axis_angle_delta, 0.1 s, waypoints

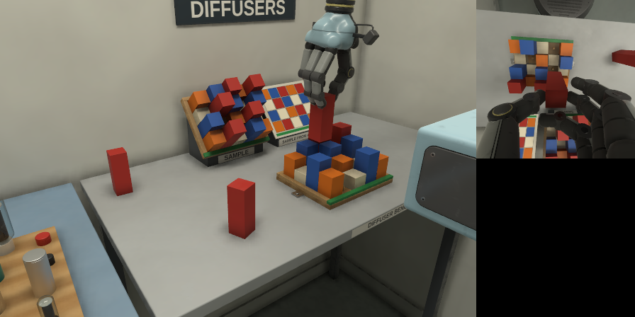R 587 -100 1094, 7 6 -100, -1 100 6, 35, tips 0 -29 175, 30 37 178, 0 29 179, -30 -17 149. Base. Camera 22 512 1286, 77 -50 -40, -55 -83 -2

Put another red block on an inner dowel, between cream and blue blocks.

position: 0.0 -0.1 -1.7; gripper: 2.0; thumb: 0.0 1.0 -0.3; index: 0.0 -0.1 0.0; middle: 0.0 -1.4 -0.4; ring: 0.0 0.0 -0.1
base: 0.0 0.0 0.0
